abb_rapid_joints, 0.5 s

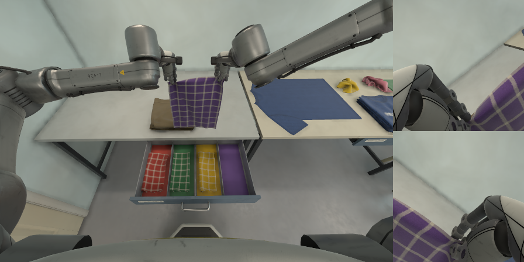R joints 115 56 -122 122 40 -47 112, 670 -100 1210, 17 6 -98, 98 11 17, 0, tips 19 53 131, 27 66 137, 6 56 137, -11 51 132. L joints 72 52 -65 122 40 -81 81, 670 95 1212, 17 -5 -98, -98 9 -18, 0, tips 17 -40 135, 25 -55 136, 6 -53 136, -11 -52 131. Torso joints 860. Base. Head 0 52. Camera 132 -4 1552, 62 0 -79, 0 -100 0
T_ROB_R: MoveAbsJ [114.9,55.7,-122.1,121.8,40.2,-47.3,112.4], vmax, fine, tool0;
T_ROB_R: g_MoveTo 0.0;
T_ROB_R: Set_thumb [19.2,53.1,130.9];
T_ROB_R: Set_index [26.8,66.4,136.7];
T_ROB_R: Set_middle [5.7,55.8,137.4];
T_ROB_R: Set_ring [-11.2,51.3,131.7];
T_ROB_L: MoveAbsJ [71.9,52.4,-65.1,121.9,40.5,-81.1,80.6], vmax, fine, tool0;
T_ROB_L: g_MoveTo 0.0;
T_ROB_L: Set_thumb [16.8,-40.4,135.0];
T_ROB_L: Set_index [25.0,-54.6,135.9];
T_ROB_L: Set_middle [6.1,-53.1,135.8];
T_ROB_L: Set_ring [-11.2,-51.6,131.4];
Set_torso [860.2];
Set_base [0.0,0.0,0.0];
Set_head [-0.1,51.6];

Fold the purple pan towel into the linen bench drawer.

T_ROB_R: MoveAbsJ [114.5,56.2,-122.2,121.4,39.9,-46.7,112.1], vmax, fine, tool0;
T_ROB_R: Set_thumb [19.5,61.1,127.4];
T_ROB_R: Set_index [25.5,60.9,135.4];
T_ROB_R: Set_middle [5.6,47.0,133.0];
T_ROB_R: Set_ring [-11.2,51.2,131.7];
T_ROB_L: MoveAbsJ [72.2,51.7,-65.3,121.2,40.5,-81.3,80.5], vmax, fine, tool0;
T_ROB_L: Set_thumb [18.7,-61.9,127.0];
T_ROB_L: Set_index [21.6,-42.0,130.7];
T_ROB_L: Set_middle [5.7,-46.3,132.2];
T_ROB_L: Set_ring [-11.2,-52.3,131.4];
Set_base [8.8,-27.9,0.7];
